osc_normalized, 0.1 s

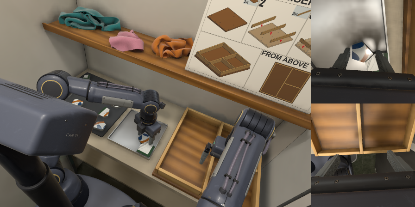R 279 -362 173, 0 0 -100, 0 -100 0, 110. L 363 -62 29, -1 0 -100, -35 -94 0, 59. Base. Camera -87 -225 717, 68 21 -70, 41 -91 12

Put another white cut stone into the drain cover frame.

[0.000, 0.000, 0.000, 0.000, 0.000, 0.000, -1.00, 0.003, 0.006, 0.012, 0.000, 0.000, 0.000, -0.08, 0.000, 0.000, 0.000]
